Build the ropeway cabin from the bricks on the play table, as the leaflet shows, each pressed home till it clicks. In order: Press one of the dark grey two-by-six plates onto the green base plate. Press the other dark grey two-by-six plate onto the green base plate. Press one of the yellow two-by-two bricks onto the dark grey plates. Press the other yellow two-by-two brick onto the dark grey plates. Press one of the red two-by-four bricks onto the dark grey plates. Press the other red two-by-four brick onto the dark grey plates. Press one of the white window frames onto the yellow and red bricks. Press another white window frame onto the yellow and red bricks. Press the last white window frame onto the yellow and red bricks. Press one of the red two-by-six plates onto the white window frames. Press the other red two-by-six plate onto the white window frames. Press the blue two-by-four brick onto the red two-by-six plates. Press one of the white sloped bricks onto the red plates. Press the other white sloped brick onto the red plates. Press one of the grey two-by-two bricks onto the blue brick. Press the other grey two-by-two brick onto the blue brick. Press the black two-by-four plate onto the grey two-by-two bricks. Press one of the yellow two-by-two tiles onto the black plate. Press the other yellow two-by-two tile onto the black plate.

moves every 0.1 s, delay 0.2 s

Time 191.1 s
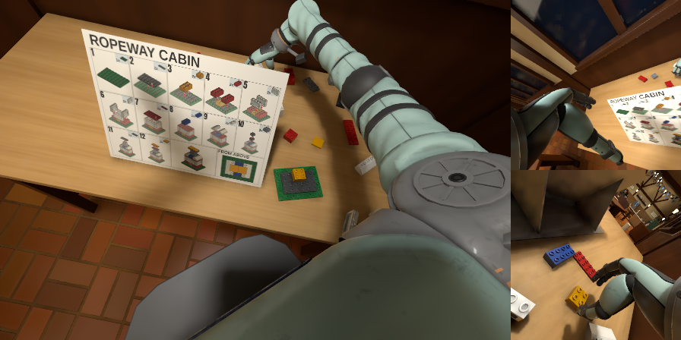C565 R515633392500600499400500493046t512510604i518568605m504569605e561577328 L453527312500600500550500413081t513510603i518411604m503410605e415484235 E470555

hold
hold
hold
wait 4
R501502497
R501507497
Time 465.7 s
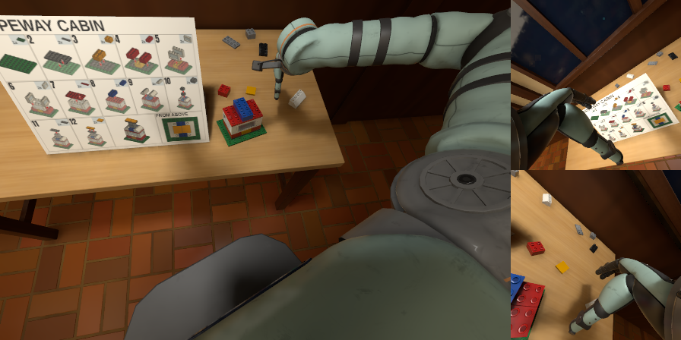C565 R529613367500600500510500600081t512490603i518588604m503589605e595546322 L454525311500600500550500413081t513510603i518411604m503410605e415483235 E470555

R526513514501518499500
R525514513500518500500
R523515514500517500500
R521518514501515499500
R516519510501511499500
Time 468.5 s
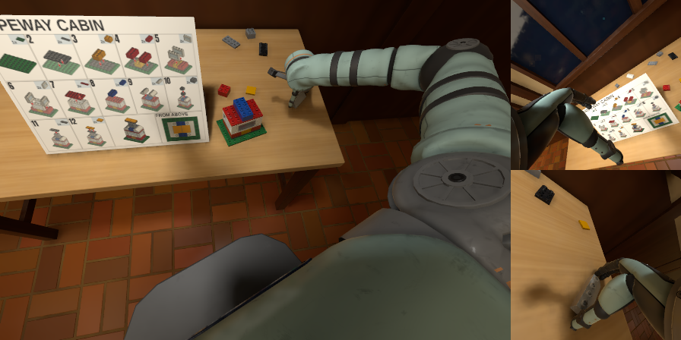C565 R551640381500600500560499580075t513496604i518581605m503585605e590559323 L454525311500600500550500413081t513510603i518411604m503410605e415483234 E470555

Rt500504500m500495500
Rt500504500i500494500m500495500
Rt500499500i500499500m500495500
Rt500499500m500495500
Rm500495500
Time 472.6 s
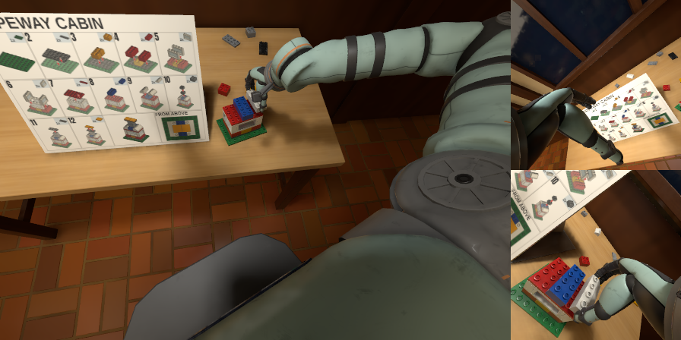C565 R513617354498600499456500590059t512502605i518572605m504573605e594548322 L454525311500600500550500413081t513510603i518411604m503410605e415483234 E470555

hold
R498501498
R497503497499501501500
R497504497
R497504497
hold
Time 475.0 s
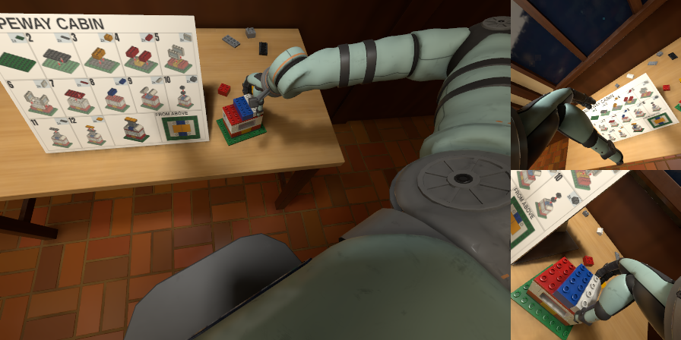C565 R512620354496600498457500590058t512502605i518572605m503572605e593551323 L454525311500600500550500413081t513510603i518411604m503410605e415483235 E470555

R501508498499500500500t503538493i499476496m501488498
R500508498
R500508498
R501509499
hold
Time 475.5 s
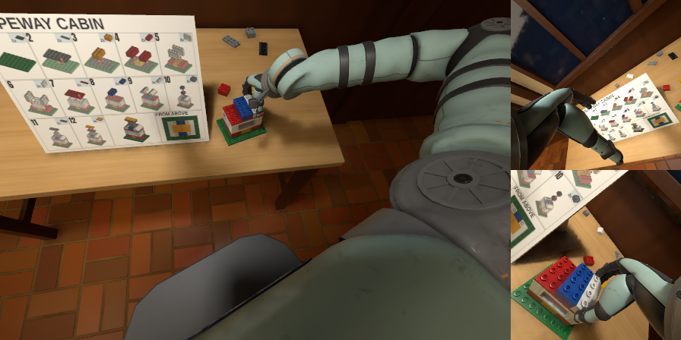C565 R512621354496600498457500590057t512502605i518572605m504572605e593551323 L454525311500600500550500413081t513510603i518411604m503410605e415483235 E470555

hold
R500506499t502529497i499482498m500491499
R500504499t500510500i500494500m500497500
R501503499t500499500i500501500m500501500
R501502499t500499500
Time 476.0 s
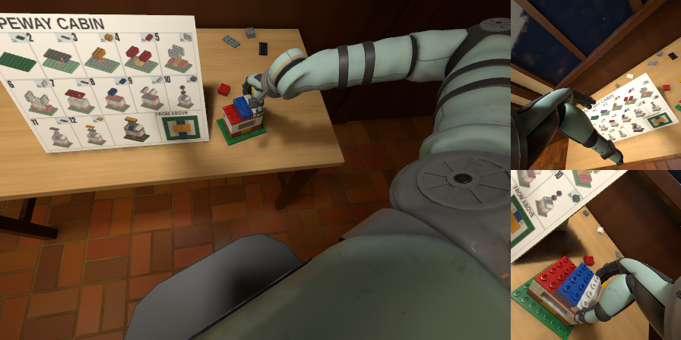C565 R512621355496600498457500590058t512502604i518572605m504572604e592551324 L454525312500600500550500413081t513510603i518411604m503410605e415483236 E470555

Rt500499500i500502500m500502500
Rt500499500i500502500m500502500
Rt500496500i500508500m500507500
Rt500491499i500512500m500511500
Ri500512499m500512500
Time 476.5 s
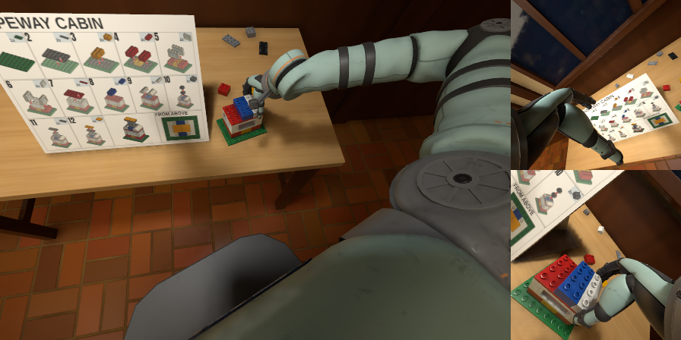C565 R512622354496600498457500590064t512499604i518575605m504575605e593551322 L454525311500600500550500413081t513510603i518411604m503410605e415483234 E470555

hold
hold
hold
hold
hold
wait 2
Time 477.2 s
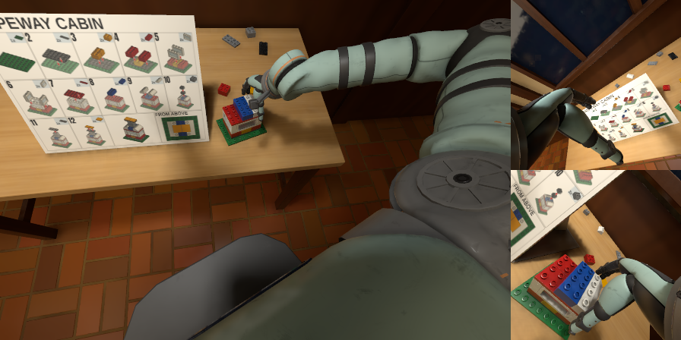C565 R512622354496600498457500590081t512490603i518588604m504588605e593551323 L454525311500600500550500413081t513510603i518411604m503410605e415483234 E470555

hold
Rt501501500
R500496498
R499491498
R500485500501500499500
R501478501501500498500
R504474506501500497500
R509474514502499497500
R515479523501498498500
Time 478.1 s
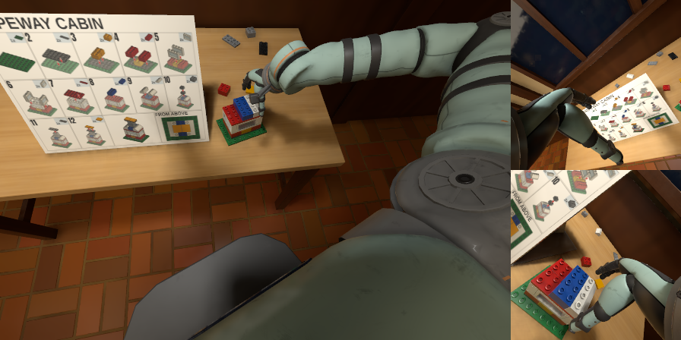C565 R512616354497600498457500590081t513491603i518588604m504588605e593548322 L454525311500600500550500413081t513510603i518411604m503410605e415483234 E470555

R520486531500498499500
R523491537500498500500
R523493538501497500500
R523493538501497500500
R525492538501498500500
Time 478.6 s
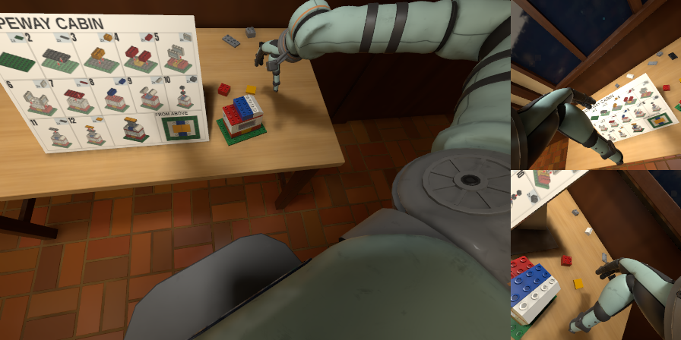C565 R521607369500600499454501589081t513491603i518588604m504588605e597541320 L454525311500600500550500413081t513510603i518411604m503410605e415483234 E470555

R524493535501498500500
R520494531501498500500
R515495525501498500500
R510496516
R505496508
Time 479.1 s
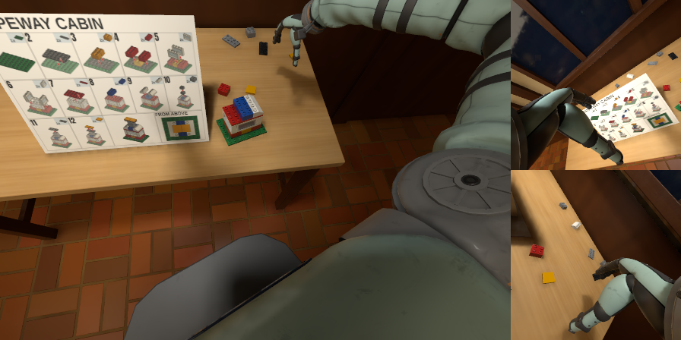C565 R534605389500600500450500587081t513491603i518588604m504588605e597541319 L454525311500600500550500413081t513510603i518411604m503410605e415483234 E470555

R502497502
hold
hold
hold
hold
hold
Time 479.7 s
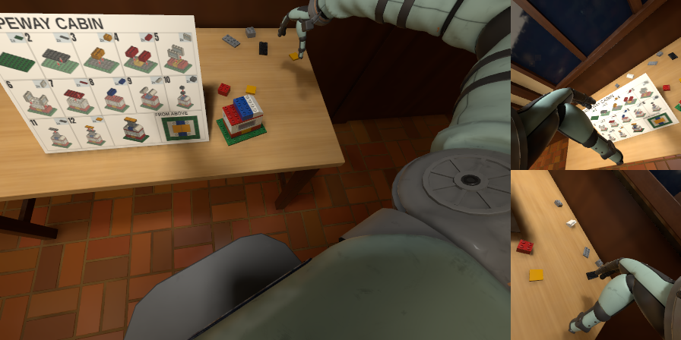C565 R537604394500600500449500586081t513491603i518588604m504588605e596542320 L454525311500600500550500413081t513510603i518411604m503410605e415483234 E470555

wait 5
B501499502
B508496512
B519490528
B530484544
B538481556
B543479563
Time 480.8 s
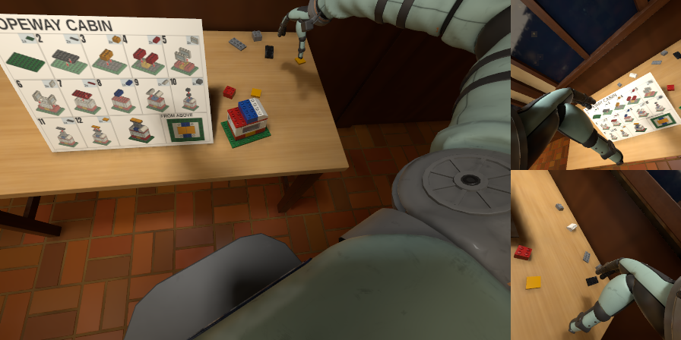C565 R536603395500600501449499586081t513491603i518588604m504588605e595542323 L454524312500600500550500413081t513510603i518411604m503410605e414483237 E470555

B544479564
B540480559
B533483549
B523488535
B512494517
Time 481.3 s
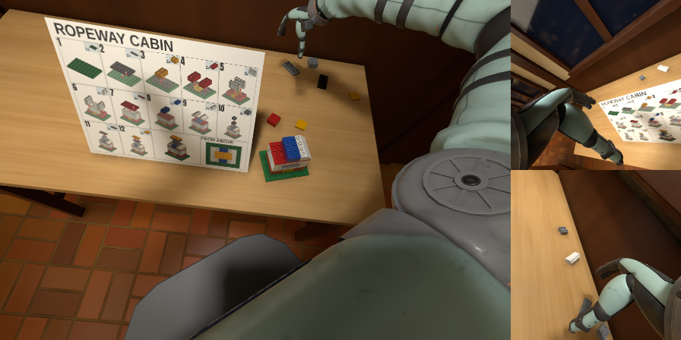C565 R537604394500600500449500586081t513491603i518588604m504588605e596541319 L454525311500600499550499413081t513510603i518411604m503410605e414483233 E470555

hold
hold
hold
hold
hold
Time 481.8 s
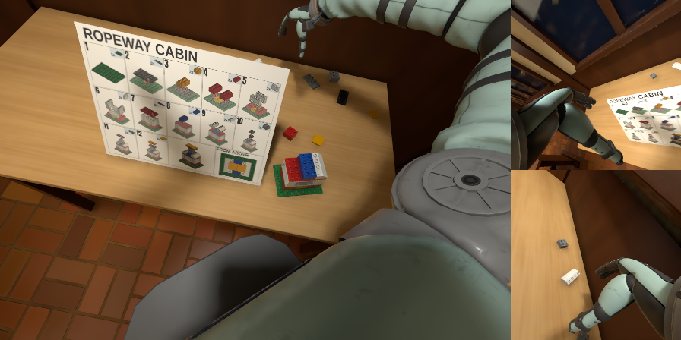C565 R537603394500600501449499586081t513491603i518588604m504588605e597541320 L454524310500600500550500413081t513510603i518411604m503410605e415483234 E470555

hold
hold
hold
hold
hold
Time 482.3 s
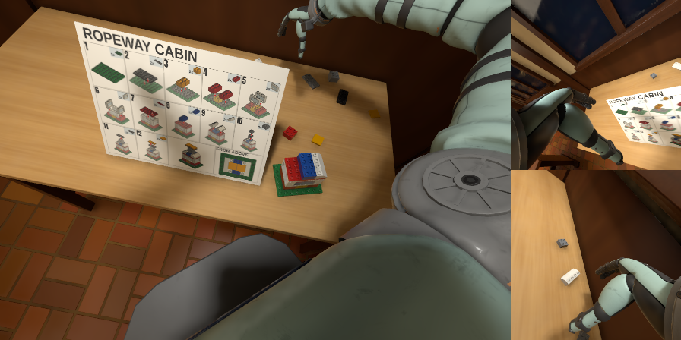C565 R537604394500600500449500586081t513491603i518588604m504588605e596541320 L454525311500600500550500413081t513510603i518411604m503410605e415483234 E470555

hold
hold
hold
hold
hold
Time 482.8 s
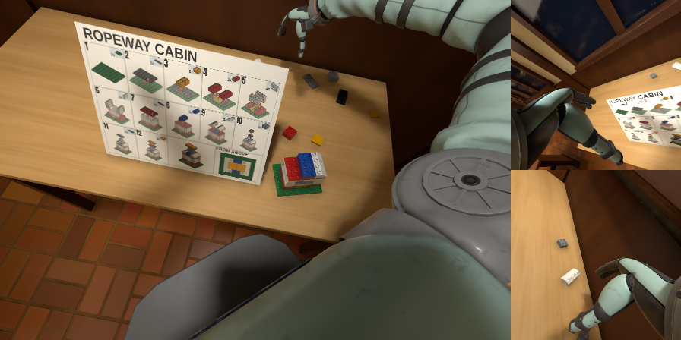C565 R537604394500600500449500586081t513491603i518588604m504588605e596542320 L454525311500600500550500413081t513510603i518411604m503410605e415483234 E470555

hold
hold
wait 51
R497501501
R494505505500501500500
R489511510500503500500
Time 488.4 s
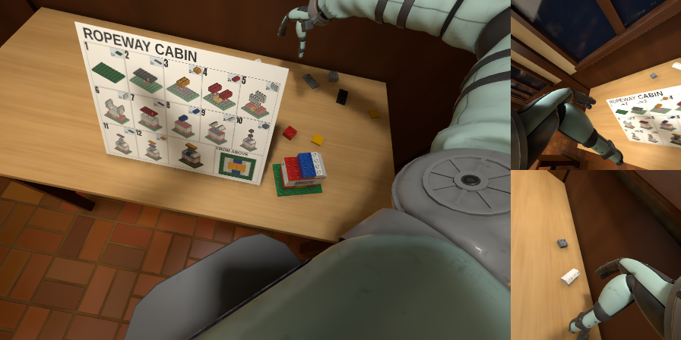C565 R537604394500600500449500586081t513491603i518588604m504588605e596542320 L454525311500600500550500413081t513510603i518411604m503410605e415483234 E470555

R483517514500503500500
R478522518501504500500
R476527521501505499500
R477530521501504499500
R480532518501504500500
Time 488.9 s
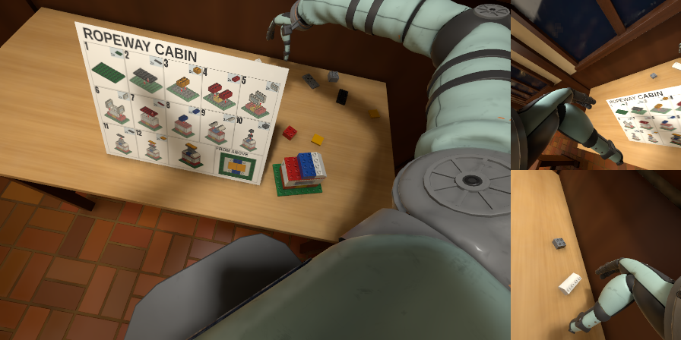C565 R528614402500600500454500589081t513491603i518588604m504588605e587549326 L454525311500600500550500413081t513510603i518411604m503410605e415483234 E470555

R484530514501503500500
R488525510501502500500
R493517506
R496510502
R498504500501501499500
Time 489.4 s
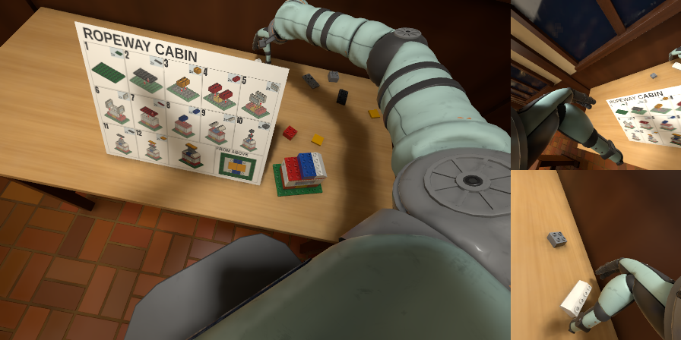C565 R520630411500600499459501591081t513491603i518588604m504588605e569563331 L454525311500600500550500413081t513510603i518411604m503410605e415483234 E470555

hold
hold
hold
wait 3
R500497498
hold
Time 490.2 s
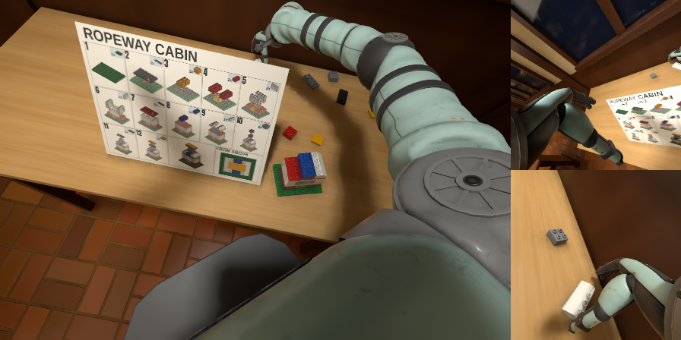C565 R519633412501600500460501592081t513491603i518588604m504588605e565565331 L454525311500600500550500413081t513510603i518411604m503410605e415483234 E470555

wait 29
R501504498
R502510498
R502512499
R501511499
R500508498
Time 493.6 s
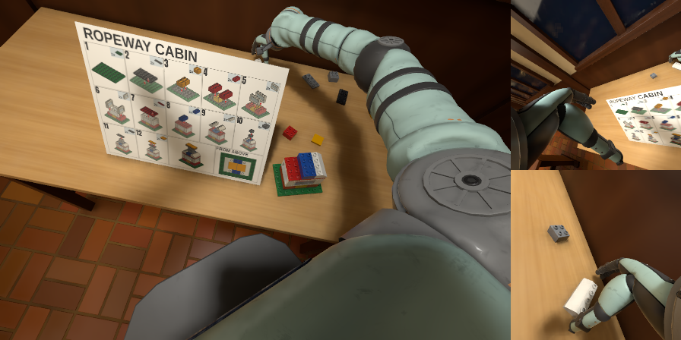C565 R520636412501600500460501592081t513491603i518588604m504588605e564567331 L454525311500600500550500413081t513510603i518411604m503410605e415483234 E470555

R500505498
hold
hold
hold
hold
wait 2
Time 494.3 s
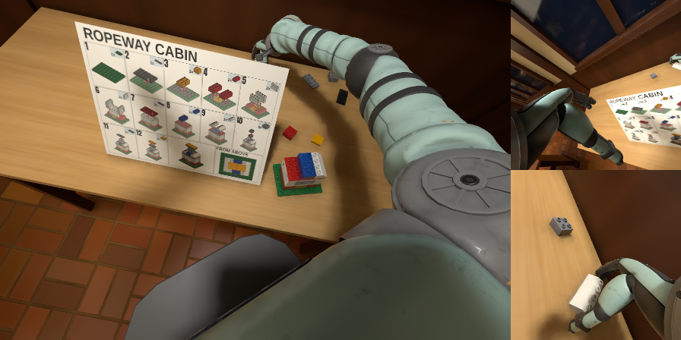C565 R520640412501600500460501592081t513491603i518588604m504588605e562570330 L454525311500600500550500413081t513510603i518411604m503410605e415483234 E470555

Rt500509501i500492501m500495500
Rt500510501i500491501m500493500
Rt499510501m500493501
Rt499508500i500494500m500494500
Rt500507500i500494500m500494500
Rt500506500i500494500m500495500
Rt500501500i500499500m500494500
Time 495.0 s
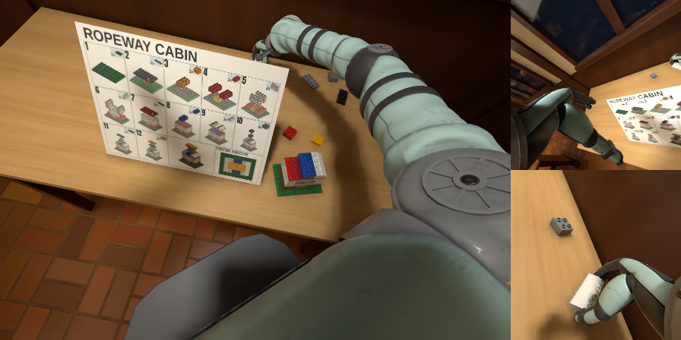C565 R520640412501600500460501592064t513502604i518578605m504580605e562570330 L454525311500600500550500413081t513510603i518411604m503410605e415483234 E470555

Rt500504500i500498500m500499500
Rt500511500i500494500m500498500
Rt501518499i499490500m500497500
Rt501520499i499488500m500495500
Rt501520499i499487500m500493500
hold
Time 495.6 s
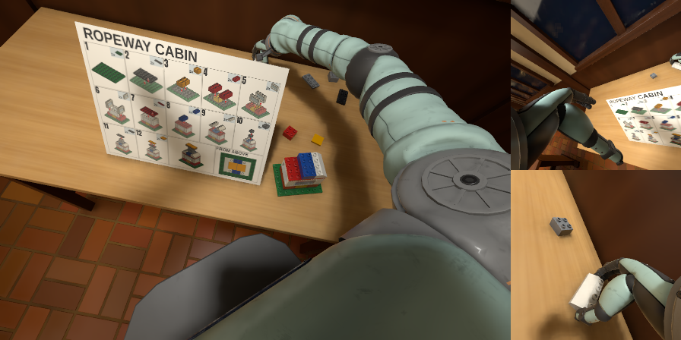C565 R520640412501600500460501592060t513504604i518576605m504577605e562570330 L454525311500600500550500413081t513510603i518411604m503410605e415483234 E470555

hold
hold
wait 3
R500492497
R501485495
R504475492501499501500
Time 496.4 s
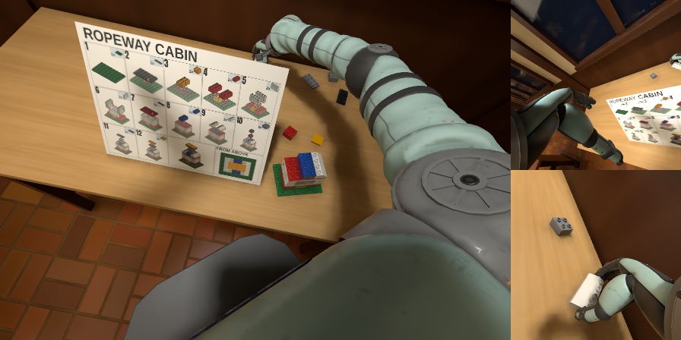C565 R520640412501600500460501592059t513505604i518576605m504577605e562570330 L454525311500600500550500413081t513510603i518411604m503410605e415483234 E470555

R507467489e526477500
R512461484500498501500
R516458479500497500500
R519458474499495500500
R521459472499494500500
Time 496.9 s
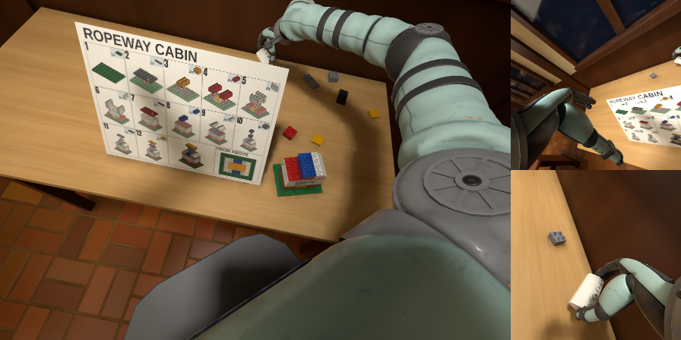C565 R524625407500600501458499591059t513505604i517576605m504576605e575559330 L454525311500600500550500413081t513510603i518411604m503410605e415483234 E470555

R520463474499494500500
R517469479499495500500
R512477485499496500500
R507485490
R503492495
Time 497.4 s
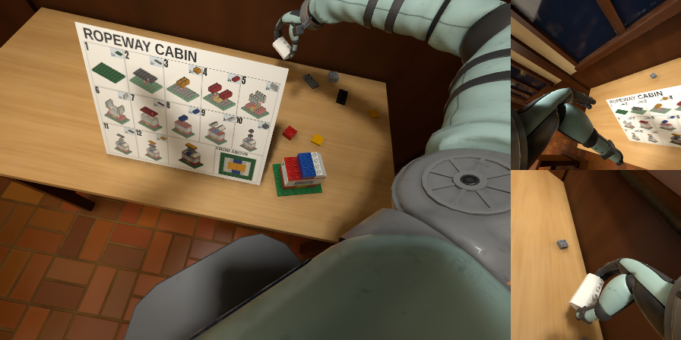C565 R534606395500600501449499586059t513505604i517576605m504576605e594545322 L454525311500600500550500413081t513510603i518411604m503410605e415483234 E470555

hold
hold
hold
R500498498 B497501496
B487503483
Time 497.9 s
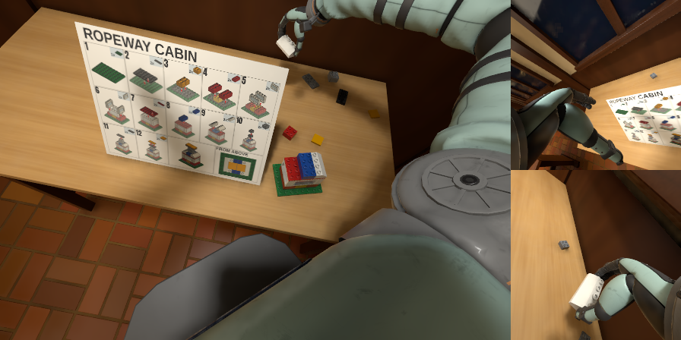C565 R536604393500600500448500586059t513505604i517576605m504576605e596542320 L454525311500600500550500413081t513510603i518411604m503410605e415483234 E470555

B474506467
B463509452
R502493493501499501500 B455512442
B451514437
B452513437
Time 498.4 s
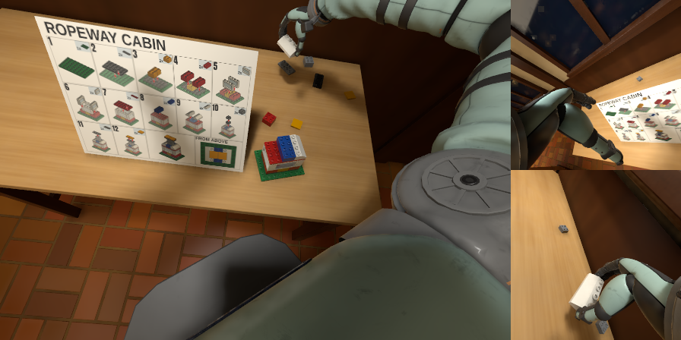C565 R536604392500600500448500586058t513505604i517576605m504576605e594541322 L454525310500600500550500413081t513510603i518411604m503410605e414482232 E470555

B457512443
B466509455
R498501502 B477506470
B490502487
hold
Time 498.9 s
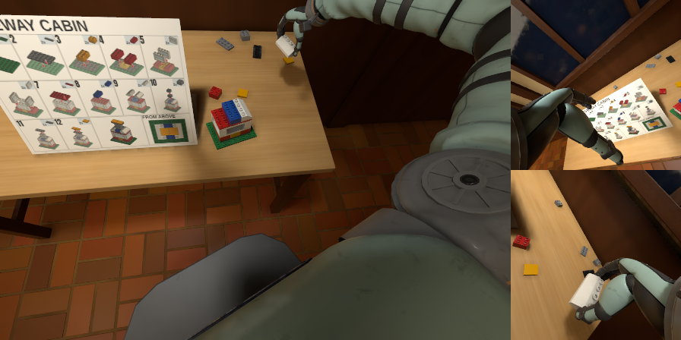C565 R535603394499600501448499585058t513505604i517576605m504576605e593542324 L453525312500600500550500413081t513510603i518411604m503410605e413483236 E470555

hold
hold
hold
hold
Rt500519498i501487500
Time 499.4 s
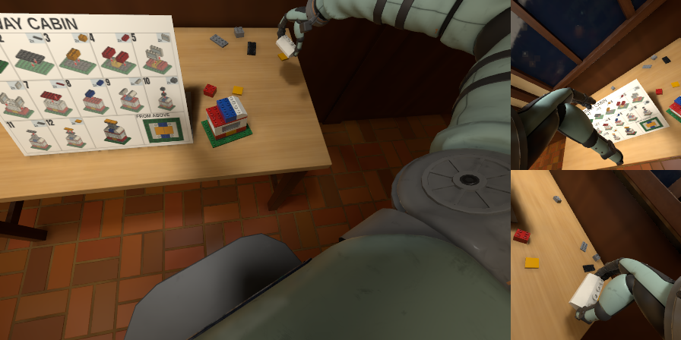C565 R536604393499600500448500585058t513505604i517576605m504576605e597542319 L454525311500600499550499413081t513510603i518411604m503410605e415483234 E470555

hold
hold
hold
R497498494
R492497489
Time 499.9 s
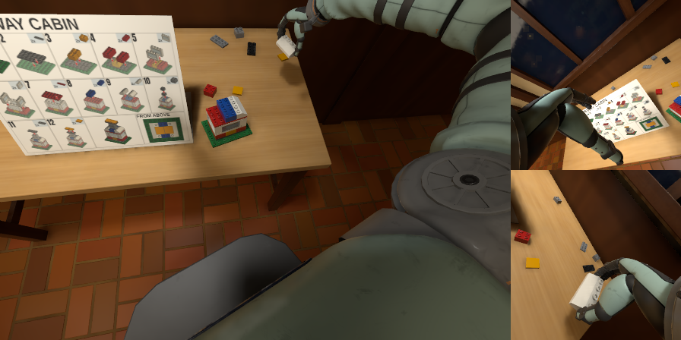C565 R535604393499600500448499585058t512505604i519576605m504577605e596542320 L454525311500600500550500413081t513510603i518411604m503410605e415483234 E470555

R486498484500501500500
R481498478
R475499472500501500500
R471499467500502500500
R470499465
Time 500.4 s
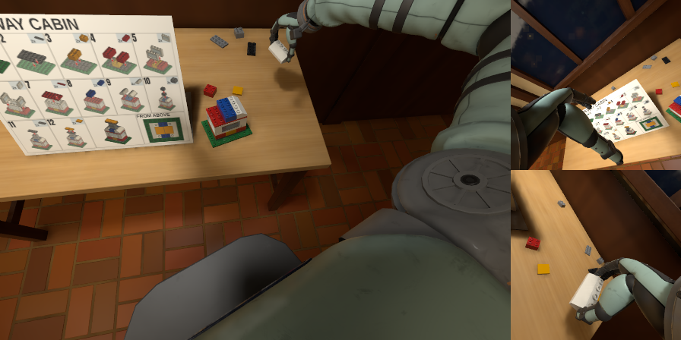C565 R529604385500600501449499586058t512505604i519576605m504577605e597541320 L454525311500600500550500413081t513510603i518411604m503410605e415483234 E470555

R470499464499501500500t502519499i499487500m499493499
R470499464499502500500
R469500465500502500500
R468501465500502499500
R468501464
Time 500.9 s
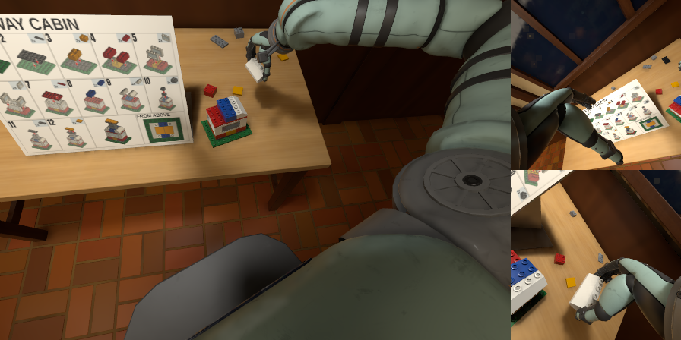C565 R512604367500600500452499588058t512505604i518575605m503576605e593543322 L454525311500600500550500413081t513510603i518411604m503410605e415483234 E470555

R467501466499502500500e472510514
R467502469499503500500
R470506473
R474511478500502499500
R480516485500503499500
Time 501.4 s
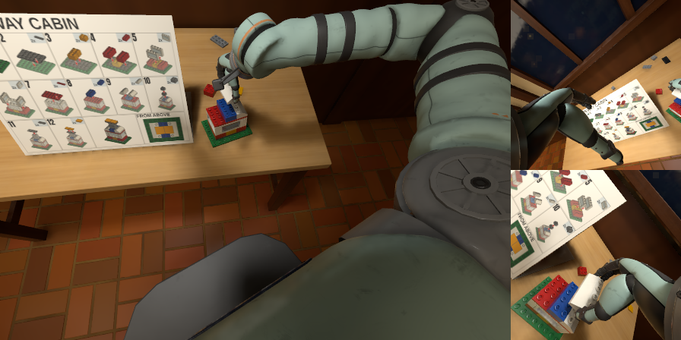C565 R494606349500600500456500590058t512505605i518575605m503576605e580549329 L454525311500600500550500413081t513510603i518411604m503410605e415483234 E470555

R487518490500502499500
R495515494500501499500
R499510496500501499500
R501505498
hold
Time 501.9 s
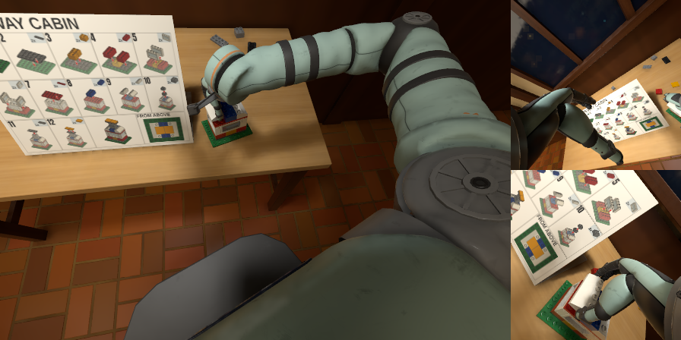C565 R487615343502600499459501591058t512505605i518575605m503576605e569557332 L454525311500600500550500413081t513510603i518411604m503410605e415483234 E470555

hold
hold
R500501500
R501503501
R502504501500499499500
R502504501
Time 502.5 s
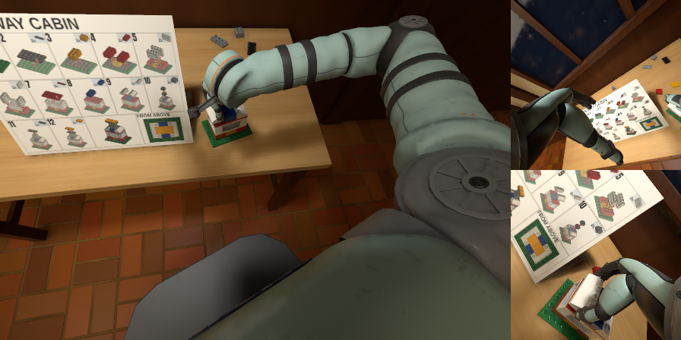C565 R487617343503600499459502591058t512505605i518575605m503576605e568558332 L454525311500600500550500413081t513510603i518411604m503410605e415483234 E470555

hold
hold
hold
R500499499499500500500
R501500499
R501501499
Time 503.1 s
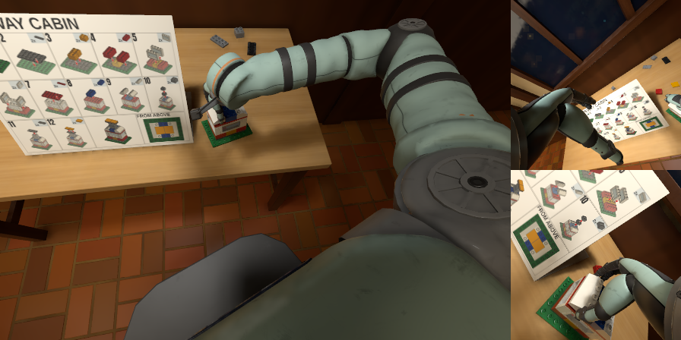C565 R488619344504600499459502591058t512505605i518575605m503576605e569559332 L454525311500600500550500413081t513510603i518411604m503410605e415483234 E470555

hold
R500500498
R500501498
R500502499
R500502499
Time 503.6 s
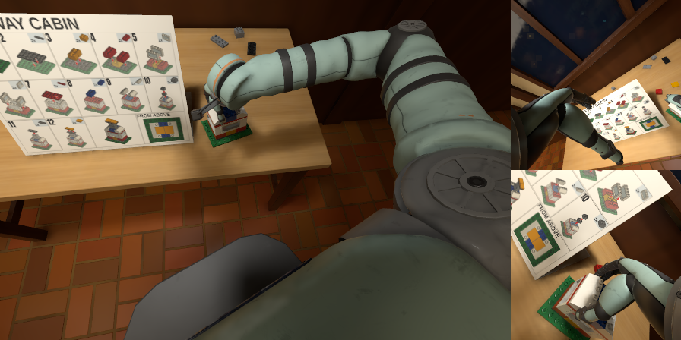C565 R488620344503600499459503591058t512505605i518575605m503576605e569560332 L454525311500600500550500413081t513510603i518411604m503410605e415483234 E470555

hold
hold
R500503499499500499500t503529495i499481499m500491499
R500504499t504538491i499475497m500488499
R500505499i499474497
R500506499498500499500t504538491
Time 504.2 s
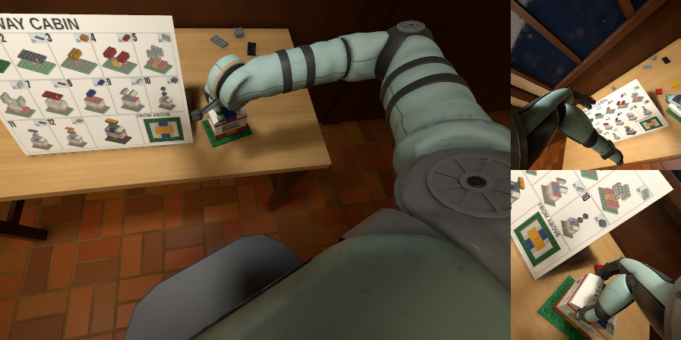C565 R488620344504600499459503591058t512505605i518575605m503576604e569560332 L454525311500600500550500413081t513510603i518411604m503410605e415483235 E470555

Rm501488499
R501507499
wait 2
R500505499t503534493i500478498m500489499
R500503499t502531495i500480499m500490500
R500501499t502528496i500482499m500491500
R500499499t502527496i500483499m500492500
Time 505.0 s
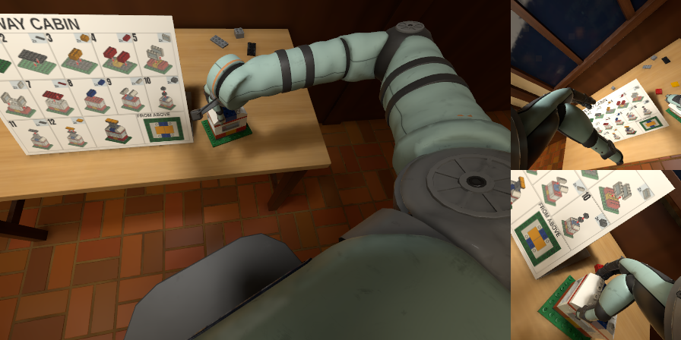C565 R488620345504600498458503591057t512505604i517575605m503576604e568560332 L454525311500600500550500413081t513510603i518411604m503410605e415483235 E470555

Rt502526497
Rt502525497i500484500m500493500
Rt502524497i500485500
hold
R500500499t502523497
R500499499
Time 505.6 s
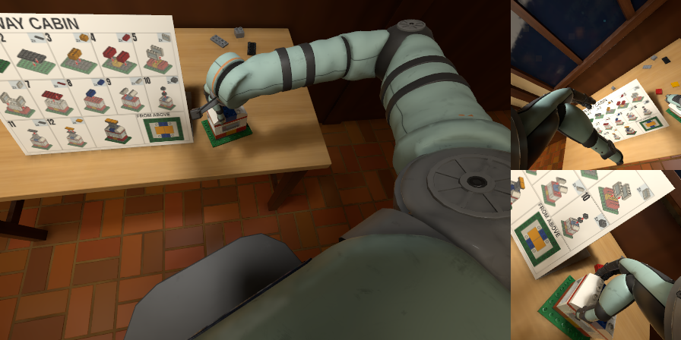C565 R488620344504600497459504591058t512505604i518575605m503576605e569560332 L454525311500600500550500413081t513510603i518411604m503410605e415483235 E470555

R500498500
R500498500500499500500t501522498
R500499500501498500500
hold
hold
R500498499
